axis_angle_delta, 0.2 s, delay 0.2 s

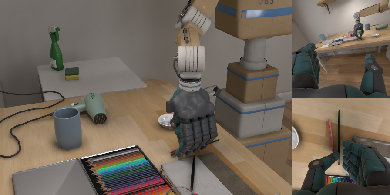R 564 -621 34, 0 0 -100, 98 20 0, 8, tips 0 -18 180, 43 16 183, 14 16 183, -14 16 183, -43 16 183. L 662 25 206, 25 -96 -15, -94 -20 -27, 156, tips 0 97 180, 43 -93 183, 14 -93 183, -14 -93 183, -43 -93 183. Camera 1415 -1050 588, -87 30 -39, 34 94 -1

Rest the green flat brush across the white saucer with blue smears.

right position: -0.1 0.0 -1.0; gripper: 0.9; thumb: 0.0 -0.1 0.0; index: 0.0 0.1 0.0; middle: 0.0 0.1 0.0; ring: 0.0 0.1 0.0; little: 0.0 0.1 0.0
left position: 0.0 0.0 0.0; rotation: -0.76 -0.63 0.17 0.1
